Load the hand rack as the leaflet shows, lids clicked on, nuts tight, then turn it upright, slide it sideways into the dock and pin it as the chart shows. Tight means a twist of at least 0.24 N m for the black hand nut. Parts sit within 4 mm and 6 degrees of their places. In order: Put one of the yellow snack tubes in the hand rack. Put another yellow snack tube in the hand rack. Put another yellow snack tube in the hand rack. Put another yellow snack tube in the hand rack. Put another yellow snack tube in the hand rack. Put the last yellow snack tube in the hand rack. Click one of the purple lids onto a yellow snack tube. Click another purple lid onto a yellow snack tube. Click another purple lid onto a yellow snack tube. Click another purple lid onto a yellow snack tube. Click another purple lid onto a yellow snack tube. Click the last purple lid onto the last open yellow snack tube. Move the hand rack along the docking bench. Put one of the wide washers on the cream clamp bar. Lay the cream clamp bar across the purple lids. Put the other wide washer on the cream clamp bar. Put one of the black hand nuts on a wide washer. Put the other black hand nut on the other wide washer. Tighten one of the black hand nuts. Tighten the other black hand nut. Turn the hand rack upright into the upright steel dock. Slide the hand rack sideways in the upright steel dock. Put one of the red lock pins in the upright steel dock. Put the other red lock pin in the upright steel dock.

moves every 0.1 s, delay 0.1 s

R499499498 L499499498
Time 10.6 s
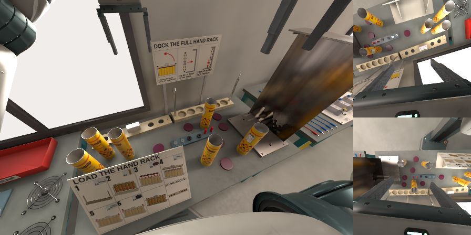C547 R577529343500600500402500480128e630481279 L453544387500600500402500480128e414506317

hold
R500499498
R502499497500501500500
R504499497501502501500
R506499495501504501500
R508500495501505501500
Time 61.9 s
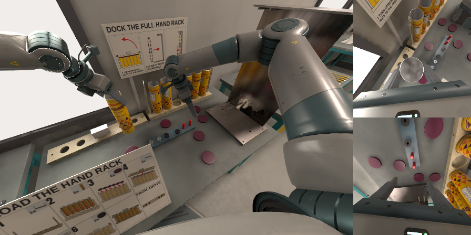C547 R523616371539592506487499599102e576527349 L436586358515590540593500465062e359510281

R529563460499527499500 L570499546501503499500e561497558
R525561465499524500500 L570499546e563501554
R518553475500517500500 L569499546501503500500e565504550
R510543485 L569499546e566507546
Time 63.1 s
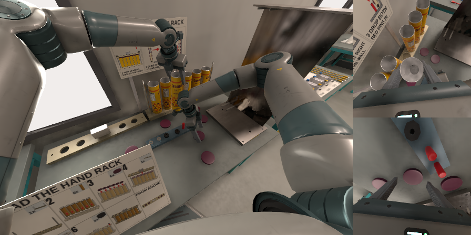C547 R535649354539591489526500596102e583547350 L503587403519591538590499456062e425516323

L496514553
L480516551
L474515545
L476513536
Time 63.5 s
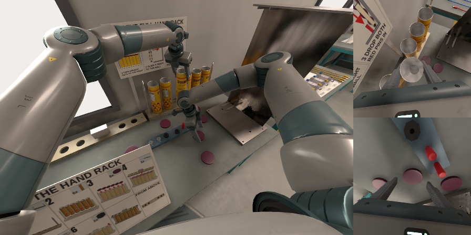C547 R535649354539591489526500596102e583547350 L508591420520590538589499455062e441528327

L483508523
hold
hold
hold
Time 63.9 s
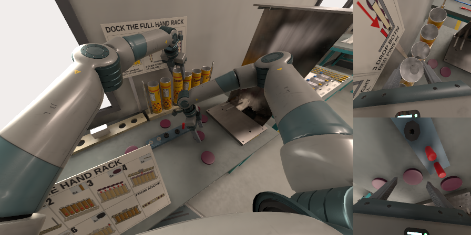C547 R535649354539591489526500596102e583547350 L503595430520590539589499455062e448535328

hold
hold
hold
L498499497
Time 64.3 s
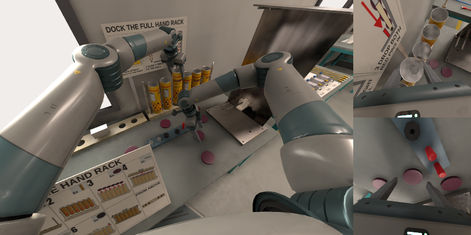C547 R535649354539591489526500596102e583547350 L502595430520590539590500456062e448535328

R499499499 L497499496
R498499499 L496499496
hold
hold
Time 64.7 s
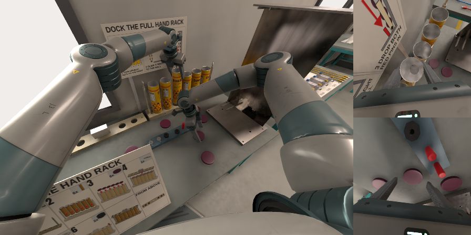C547 R535649354539591489526500596102e583547350 L501595430520590539590500456062e446535328

hold
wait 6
R499508499 L499509497
R499515499 L499519497
R499515499 L499528497
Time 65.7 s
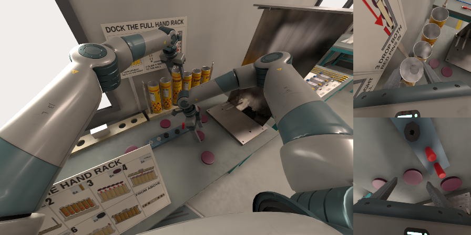C547 R535649354539591489526500596102e582547350 L501595430520590539590500456062e446535328

R499509499 L499528498
L500520497
L500510497
L500502497501501500500
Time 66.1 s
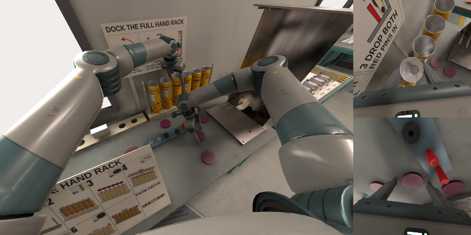C547 R535654354539591489526500596102e582550350 L501605429520590539590500456062e445540329

R500498499500500500460
R499499499500500500460 L499499498
R499499499500500500463
R499499499
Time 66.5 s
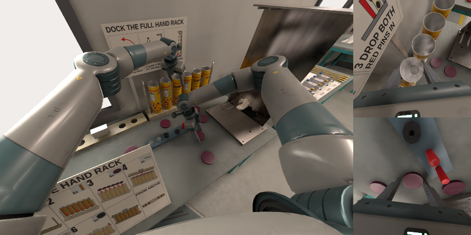C547 R535653354539591489526500596072e582550351 L502605429520590539589500455062e445540329

hold
hold
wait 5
R500485500 L499499498500500500520
R501470504500499500500e504479498 L499497497
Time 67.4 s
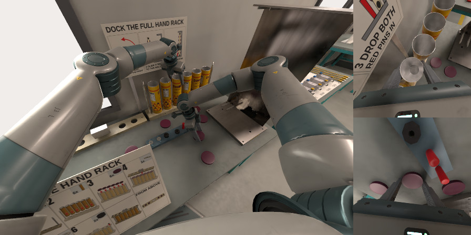C547 R535653354539591489526500596071e582550350 L501605429520590539589500455064e444540329

R505455520500491500500 L497487493
R511449537500482500500 L494472486
R515447554499475499500 L489455480
R517448563500471499500 L487443475
